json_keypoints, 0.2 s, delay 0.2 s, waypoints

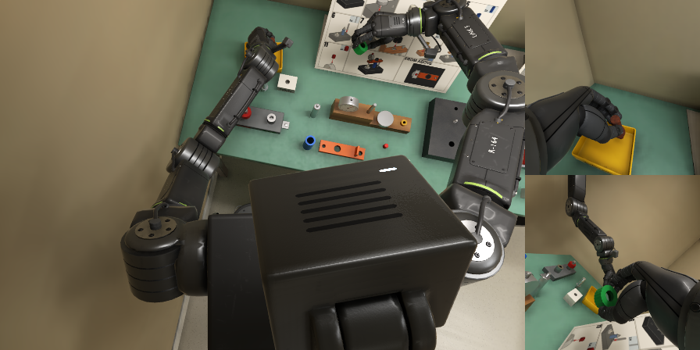R 577 -208 196, 0 50 -86, 1 86 50, 28, tips 13 18 104, 20 59 106, 5 58 105, -9 36 47, -18 35 43. L 646 21 102, 33 -47 -82, -82 -57 0, 8, tips 12 -28 104, 21 -48 106, 5 -50 105, -9 -35 47, -18 -35 43. Base. Camera 119 62 1004, 15 0 -99, -2 -100 0
{"right": {"points": [576.1, -268.4, 299.3, 576.4, -228.8, 183.5, 576.7, -187.1, 207.9], "thumb": [13.0, 17.5, 104.5], "index": [20.5, 59.3, 105.5], "middle": [5.3, 57.5, 105.1], "ring": [-8.7, 35.8, 47.3], "little": [-18.3, 35.2, 42.9]}, "left": {"points": [606.3, 77.7, 200.6, 634.2, 13.3, 102.3, 657.1, 29.2, 102.3], "thumb": [12.2, -28.2, 104.2], "index": [20.9, -47.5, 105.6], "middle": [4.6, -49.8, 104.9], "ring": [-8.7, -35.2, 47.4], "little": [-18.4, -35.3, 42.8]}, "base": [0.0, 0.0, 0.000]}

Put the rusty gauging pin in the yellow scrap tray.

{"right": {"points": [575.1, -268.1, 299.9, 575.5, -221.5, 188.2, 575.7, -193.6, 204.5], "thumb": [14.2, 30.8, 101.6], "index": [18.5, 47.9, 102.4], "middle": [5.5, 54.4, 104.0], "ring": [-8.5, 35.3, 48.0], "little": [-17.8, 34.7, 43.3]}, "left": {"points": [613.6, 77.0, 195.6, 646.0, 15.3, 97.4, 662.3, 26.9, 97.5], "thumb": [14.3, -45.8, 97.5], "index": [18.3, -38.0, 101.9], "middle": [4.4, -42.7, 101.5], "ring": [-8.5, -34.9, 47.7], "little": [-18.0, -35.0, 43.0]}, "base": [0.4, 0.2, 0.000]}
